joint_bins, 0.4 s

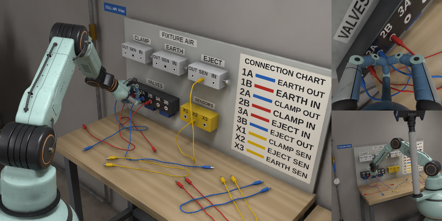R joints -35 47 84 -87 38 -80, 640 294 132, 75 -18 -64, -66 -18 -73, 1, tips 0 -7 130, 9 3 133, -9 3 133. Torso joints 280. Base. Camera -397 -860 880, 64 61 -46, 69 -72 0

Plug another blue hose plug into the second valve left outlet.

128 128 127 128 128 127 40 128 119 131 139 134 132 117 134 132 128 128 128 128
